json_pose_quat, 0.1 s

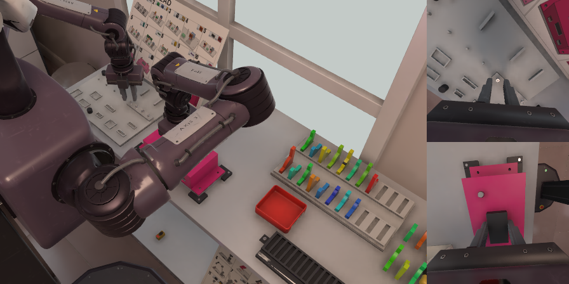R 416 3 91, -1 0 -100, -100 -1 1, 40. L 463 304 48, 0 0 -100, 65 -76 0, 23. Base. Camera -73 -594 1038, 46 44 -77, 69 -73 0
{"right": {"position": [0.416, 0.003, 0.091], "rotation": [0.003, 0.711, -0.703, -0.001], "gripper": 0.040}, "left": {"position": [0.463, 0.304, 0.048], "rotation": [0.001, 0.938, 0.347, 0.001], "gripper": 0.023}, "base": [0.000, 0.000, 0.000]}

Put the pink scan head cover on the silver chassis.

{"right": {"position": [0.416, 0.004, 0.090], "gripper": 0.000}, "left": {"position": [0.464, 0.304, 0.048]}}
